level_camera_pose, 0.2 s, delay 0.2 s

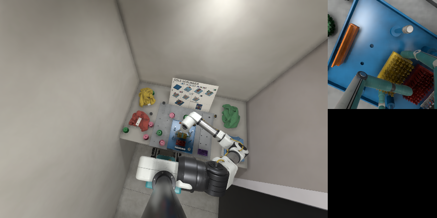R 170 1202 289, 0 100 0, -23 0 -97, 93, tips 0 53 154, 46 24 200, -47 25 200. Base. Camera 2033, 0 92 40, 100 0 0
R542801322500600500477500403093t500500500i500500500m500500500 B500500500

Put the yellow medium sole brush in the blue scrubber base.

R543802322500600500477500403078i472496497m528496497
